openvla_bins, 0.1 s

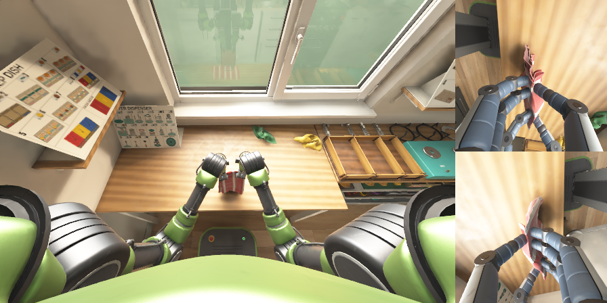R 64 113 789, -15 57 81, -10 80 -59, 3, tips 0 -14 144, 12 6 145, -12 6 147. L -18 121 786, 15 57 80, -5 -81 59, 2, tips 0 12 142, 12 -10 144, -12 -5 147. Base. Head 0 58. Camera 1708, 0 -53 -85

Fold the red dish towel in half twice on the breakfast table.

128 126 139 128 128 128 0 128 128 128 128 128 128 128 128 128 127 126 138 128 128 128 0 128 128 128 128 128 128 128 128 128 128 128 128 128 128
